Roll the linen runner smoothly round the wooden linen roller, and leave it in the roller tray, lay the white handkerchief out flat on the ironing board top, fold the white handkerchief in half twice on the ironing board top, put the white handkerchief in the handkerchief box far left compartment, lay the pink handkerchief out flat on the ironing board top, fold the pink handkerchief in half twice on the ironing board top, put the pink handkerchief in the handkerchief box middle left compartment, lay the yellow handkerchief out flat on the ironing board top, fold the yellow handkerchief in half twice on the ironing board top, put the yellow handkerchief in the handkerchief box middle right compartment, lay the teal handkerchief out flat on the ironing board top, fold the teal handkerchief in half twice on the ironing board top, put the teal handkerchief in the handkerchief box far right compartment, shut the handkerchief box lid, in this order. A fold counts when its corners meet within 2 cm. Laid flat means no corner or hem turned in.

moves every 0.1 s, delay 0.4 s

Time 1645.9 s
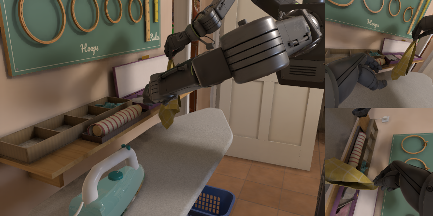C517 R506533528469571563410499457000t512539605i518542605m505541606r490538602l476540592e583462559 L498559473541556572583510445030t512482604i517440605m503439605r489439602l477437591e538511371

R512495497500497500500e505505512 L506510521507508491500
R511495497e505505511 L506510520506508491500t500499500r500501500l500501500
R511495498500498500500e505503509 L507510521506508491500i500501500m500501500
R511496498500498500500 L507509521506508491500e492530519
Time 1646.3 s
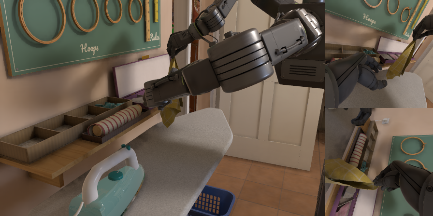C517 R509531528468571563411499455000t512539605i518542605m505541606r490538602l476540592e584463563 L499562479551548571579506439030t512482604i517440605m503439605r489439602l477437591e533517376

R511496498500498500500 L508509522507508491500e494533520
R511496497500498500500 L508509521507508490500t500499500i500501500e496535521
R511495497500498500500 L507509521507508490500e497534523
R510495497501497499500 L507509521506508490500e498533525
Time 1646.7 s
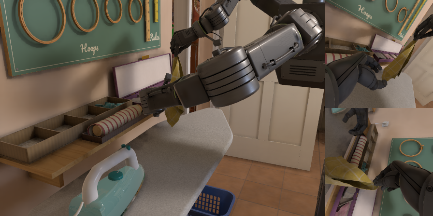C517 R512530527466571562412499453000t512539605i518542605m505541606r490538602l476540592e586464566 L501564485562537569574503433029t512481605i517440605m503440605r489440602l477438591e529525381

R511495498 L507511520506508491500e500533526
R511496498500498500500 L507512520506508491500m500501500r500501500l500501500e501533527
R512496497500498500500 L506512519507508491500e502533529
R512496497500498500500 L506511520507508491500e503533530
